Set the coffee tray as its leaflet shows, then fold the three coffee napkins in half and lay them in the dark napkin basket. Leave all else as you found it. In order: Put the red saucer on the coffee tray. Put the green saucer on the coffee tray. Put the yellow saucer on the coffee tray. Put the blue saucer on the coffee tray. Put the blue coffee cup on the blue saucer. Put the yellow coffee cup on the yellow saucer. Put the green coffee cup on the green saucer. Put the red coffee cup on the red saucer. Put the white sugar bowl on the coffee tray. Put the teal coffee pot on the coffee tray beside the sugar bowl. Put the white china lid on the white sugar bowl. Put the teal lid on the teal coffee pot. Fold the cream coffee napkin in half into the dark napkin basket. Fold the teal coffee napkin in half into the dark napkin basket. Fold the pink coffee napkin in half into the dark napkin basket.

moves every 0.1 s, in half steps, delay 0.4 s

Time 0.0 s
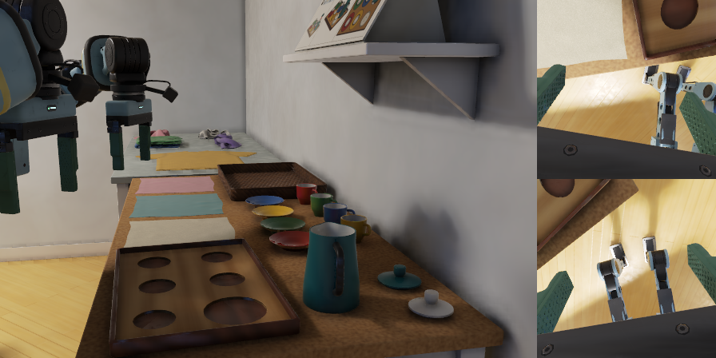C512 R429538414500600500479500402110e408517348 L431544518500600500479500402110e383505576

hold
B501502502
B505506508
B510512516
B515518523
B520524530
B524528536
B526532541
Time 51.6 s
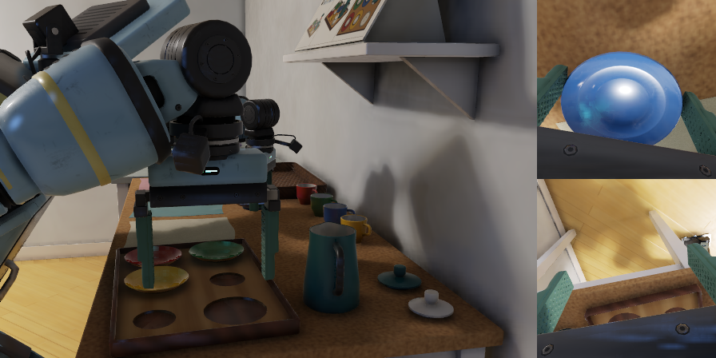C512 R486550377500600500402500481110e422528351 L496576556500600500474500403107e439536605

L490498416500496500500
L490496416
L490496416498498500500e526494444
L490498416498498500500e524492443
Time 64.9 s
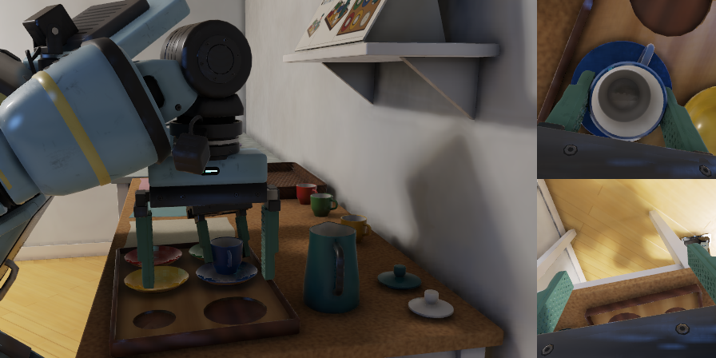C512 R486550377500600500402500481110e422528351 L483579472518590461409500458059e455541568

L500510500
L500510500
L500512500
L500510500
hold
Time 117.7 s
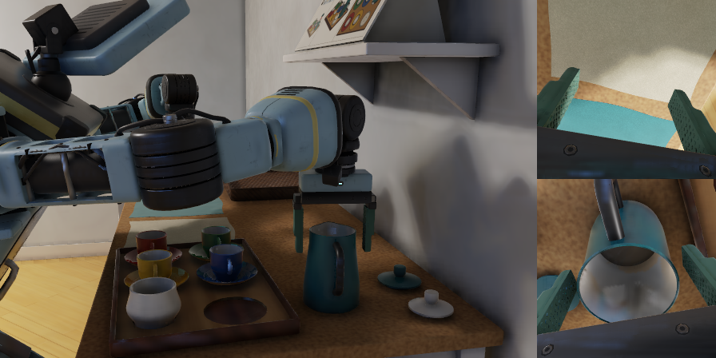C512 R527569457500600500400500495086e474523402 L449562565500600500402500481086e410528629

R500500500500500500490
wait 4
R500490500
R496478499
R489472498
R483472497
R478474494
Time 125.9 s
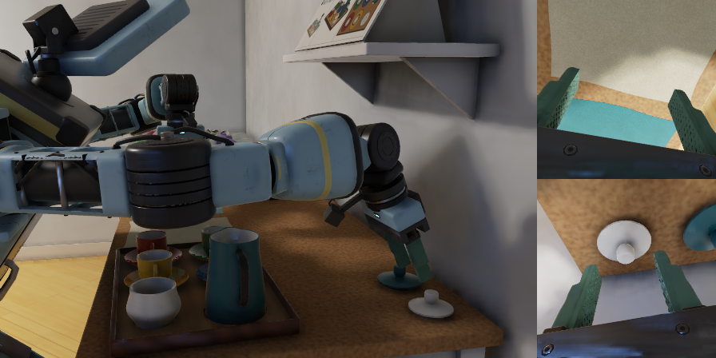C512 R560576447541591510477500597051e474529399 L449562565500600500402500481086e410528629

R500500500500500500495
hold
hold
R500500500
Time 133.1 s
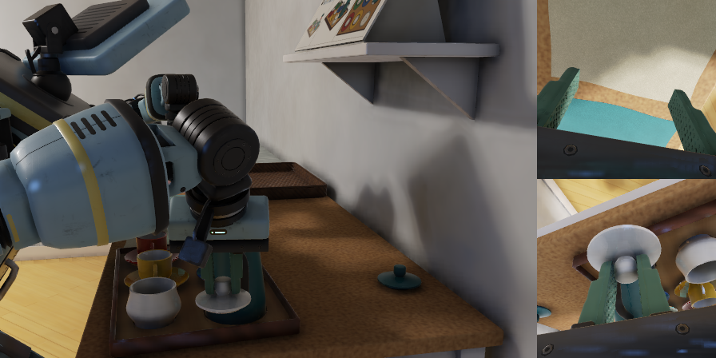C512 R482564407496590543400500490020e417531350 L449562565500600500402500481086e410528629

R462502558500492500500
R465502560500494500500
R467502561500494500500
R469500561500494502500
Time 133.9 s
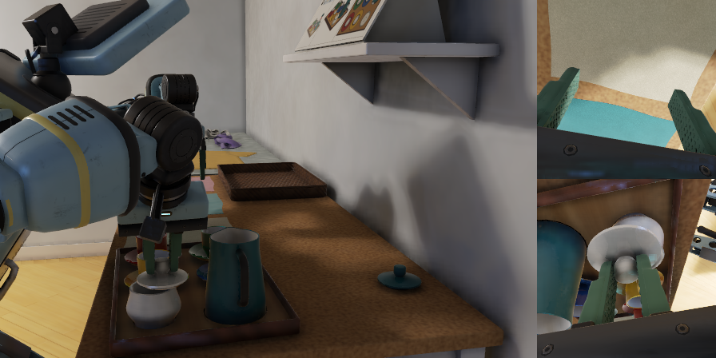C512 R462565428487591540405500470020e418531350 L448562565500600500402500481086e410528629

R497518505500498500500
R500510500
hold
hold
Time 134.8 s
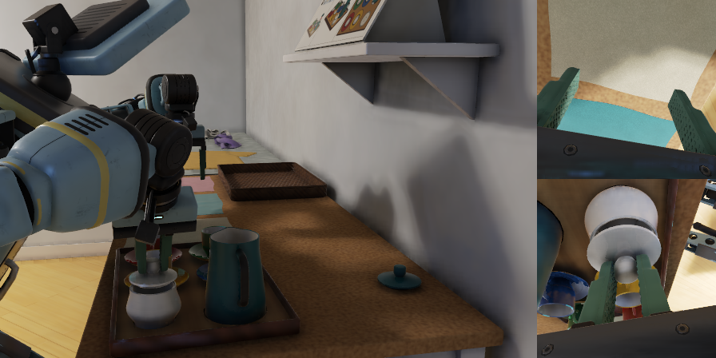C512 R458569436486591540406500467020e422531351 L449562565500600500402500481086e410528629

R500510498
hold
hold
R500504500500500500529
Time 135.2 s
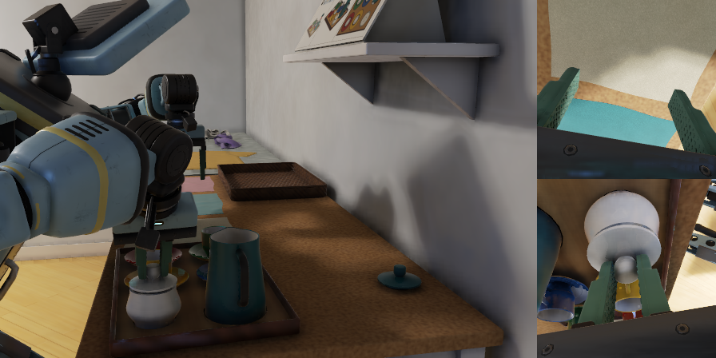C512 R458572435486590540406500467020e421531351 L449562565500600500402500481086e410528629

hold
hold
hold
hold
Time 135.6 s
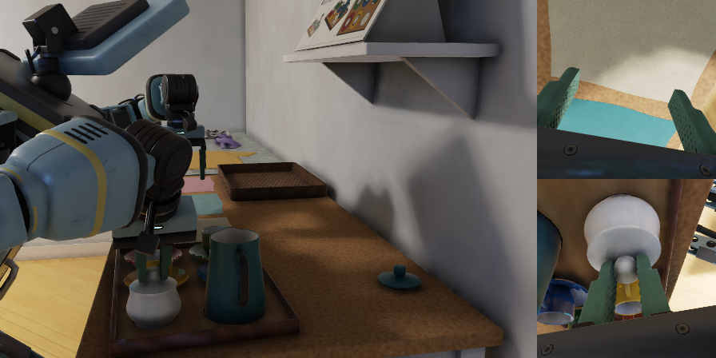C512 R458572435486590540406500467020e421531351 L448562565500600500402500481086e410528629

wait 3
R501486496
R504472489
R510466478500502500500
R518468466500504500500
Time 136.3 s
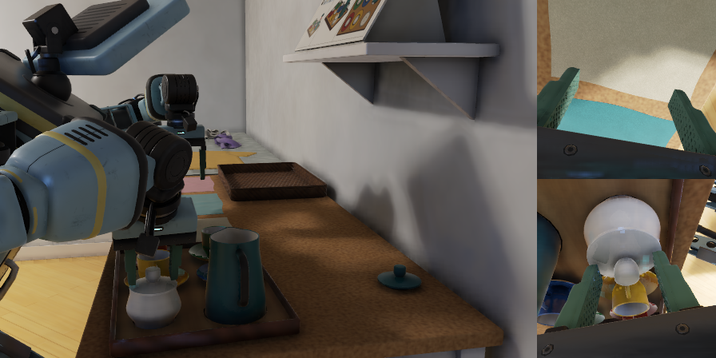C512 R458573435486590540406500467049e421531351 L449562565500600500402500481086e410528629

R532478445500508500500
R545490428500510500500
R552496419500512500500
R558494420498516500500
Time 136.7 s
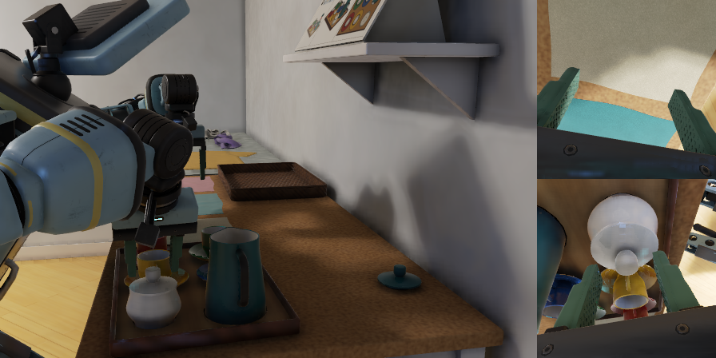C512 R459567432486590540405500468049e419531350 L449562565500600500402500481086e410528629

R569492434498524500500
R581494454500530500500
R588498483500534500500
R589502507498536500500
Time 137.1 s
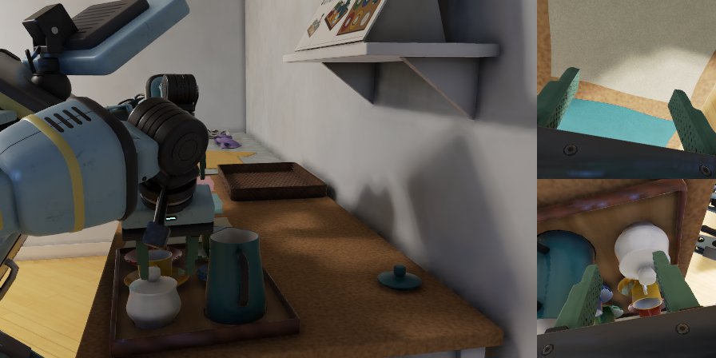C512 R469564416490590542403500476049e414530349 L449562565500600500402500481086e410528629

R587502520498536498500
R586502522500538498500
R583502521500538498500e553500520
R583502519500538498500e553494522
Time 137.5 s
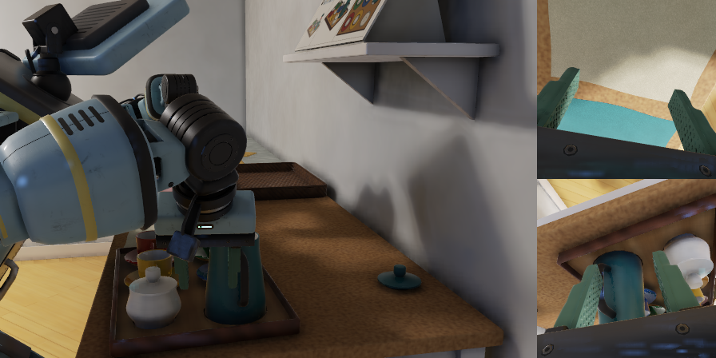C512 R486563408499590543400499499049e422531351 L448562565500600500402500481086e410528629

R583502521500536498500
R582506525500536498500
R578508536500538500500
R574510545500536500500
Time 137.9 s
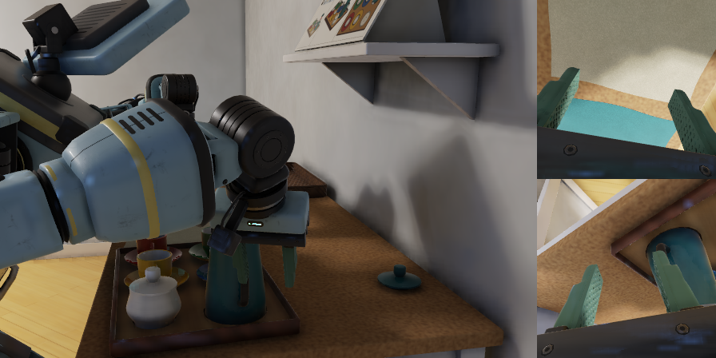C512 R505564412510590541403500526049e434531356 L449562565500600500402500481086e410528629

R568512558500534498500
R562514568500532498500
R553514575500528498500
R546514579500526498500
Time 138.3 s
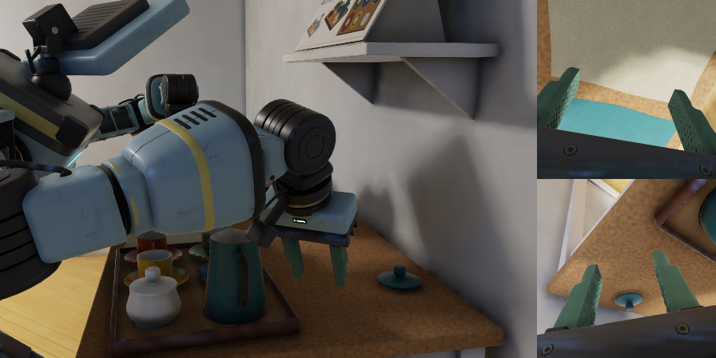C512 R522565418521591537414499551049e446532363 L449562565500600500402500481086e410528629

R542516580500524498500e551494555
R539516578500524500500
R539512578500524500500
R537514578500524500500
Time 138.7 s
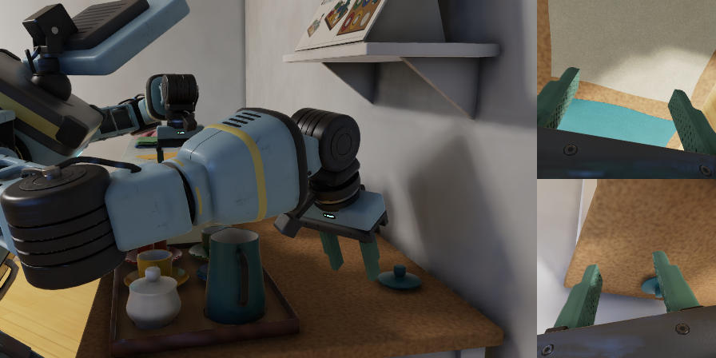C512 R534568433529591531427500569049e458532374 L449562565500600500402500481086e410528629

R539514578500524498500
R541514576500524498500
R541514576500524498500
R541516576500522500500
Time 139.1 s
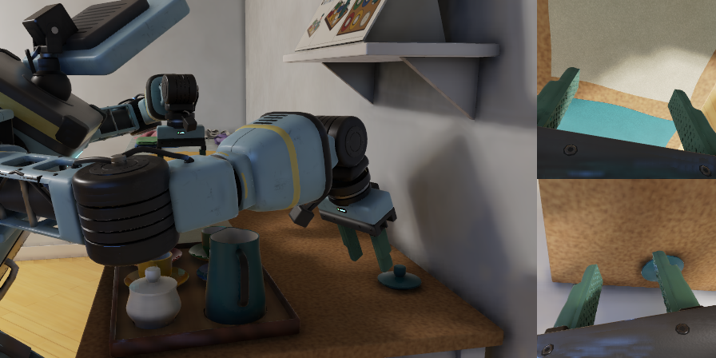C512 R543571450534591525441499581049e468532388 L449562565500600500402500481086e410528629

R537522564500518500500
R531528547500514498500
R523532524
R516530509
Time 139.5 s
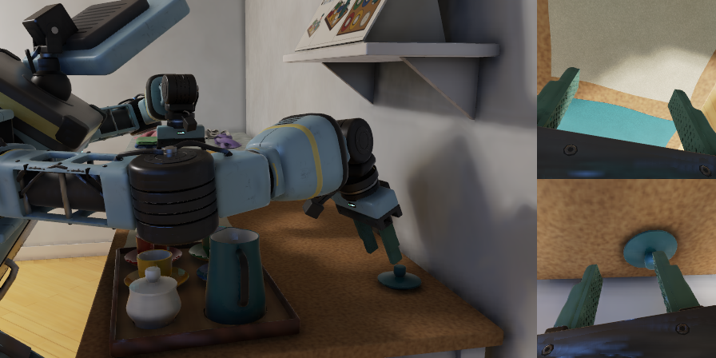C512 R552574467538591519457500590049e477532406 L449562565500600500402500481086e410528629

R515530503
R513528506
R511526504500500500500
R509520502
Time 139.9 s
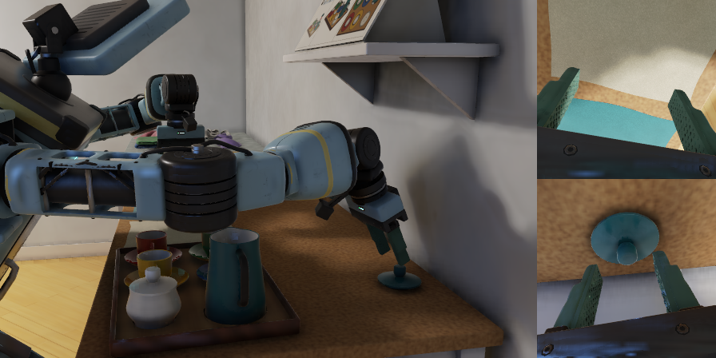C512 R558581475540591515464500593049e479535416 L449562565500600500402500481086e410528629

R504514501
hold
hold
hold
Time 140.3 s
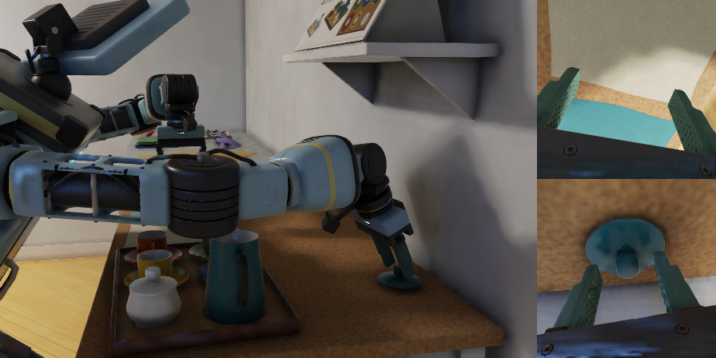C512 R561586476540591515464500593049e479537419 L449562565500600500402500481086e410528629

R500500500500500500496
hold
R500500500500500500496
R500500500500500500496
hold
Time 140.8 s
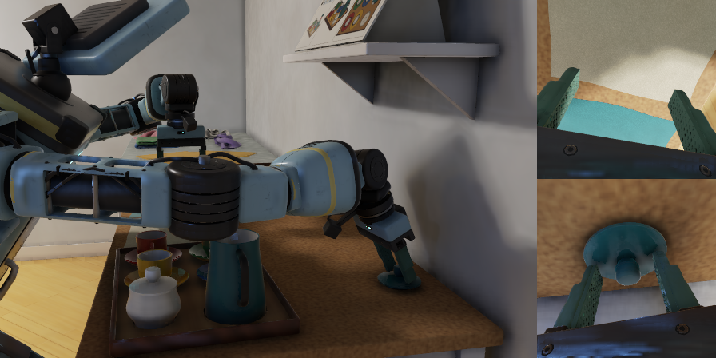C512 R561588476540591515464500593048e479538419 L449562565500600500402500481086e410528629

R500500500500500500496
hold
R500500500500500500496
hold
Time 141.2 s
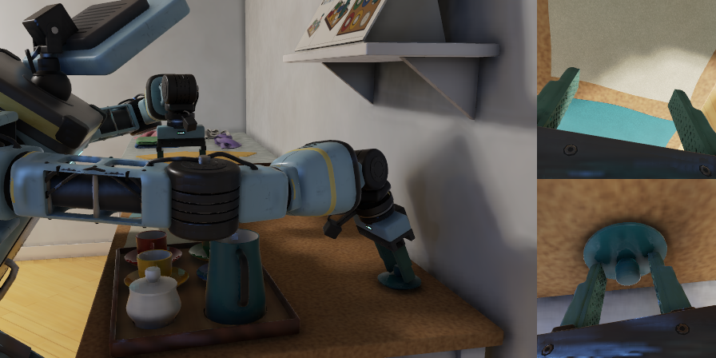C512 R561588476540591515464500593041e479538419 L449562565500600500402500481086e410528629

R500500500500500500496
hold
R500500500500500500496
hold
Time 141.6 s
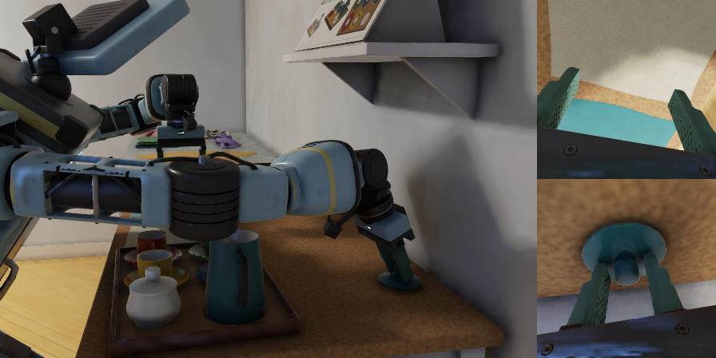C512 R561588476540590515464500593033e479538419 L449562565500600500402500481086e410528629

R500502500500500500496
hold
R500502500500500500496
hold
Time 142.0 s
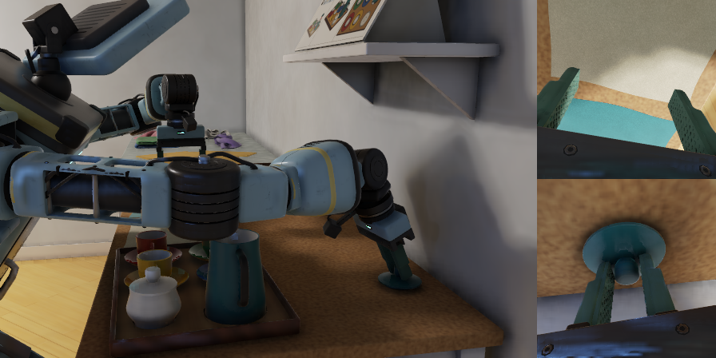C512 R561587476540590515464500593025e479538419 L448562565500600500402500481086e410528629

R500502500500500500496
R500502500500500500505
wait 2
R500486500
R498470500
R491452498
R482446493500498500500
R464442480500492500500
